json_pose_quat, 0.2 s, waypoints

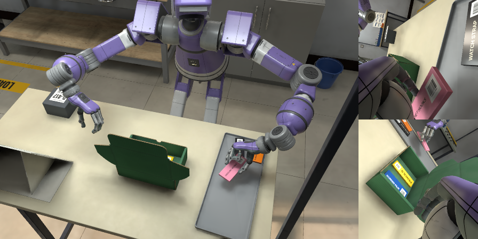R 542 -280 990, 35 -1 -94, 2 100 0, 43, tips 15 18 124, 21 75 125, 4 76 125, -12 76 122. L 503 278 881, 51 -27 -81, 43 90 -2, 29, tips 13 -17 124, 15 -77 125, 7 -45 63, -11 -43 56. Base. Camera 1225 287 1916, -64 -20 -74, -28 96 -2
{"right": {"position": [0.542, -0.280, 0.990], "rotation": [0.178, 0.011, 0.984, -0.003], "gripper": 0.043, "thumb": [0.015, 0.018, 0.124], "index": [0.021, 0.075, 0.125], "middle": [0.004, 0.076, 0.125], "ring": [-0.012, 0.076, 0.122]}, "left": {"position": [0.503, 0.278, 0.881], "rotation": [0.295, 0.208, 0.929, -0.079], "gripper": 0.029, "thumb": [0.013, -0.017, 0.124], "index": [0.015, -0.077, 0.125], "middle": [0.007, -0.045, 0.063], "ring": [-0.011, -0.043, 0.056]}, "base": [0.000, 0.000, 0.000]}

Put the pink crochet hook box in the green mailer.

{"right": {"middle": [0.004, 0.076, 0.126]}, "left": {"position": [0.512, 0.240, 0.904], "rotation": [0.298, 0.158, 0.939, -0.068], "gripper": 0.014, "thumb": [0.014, -0.026, 0.123], "index": [0.016, -0.069, 0.124], "middle": [0.007, -0.044, 0.064]}}
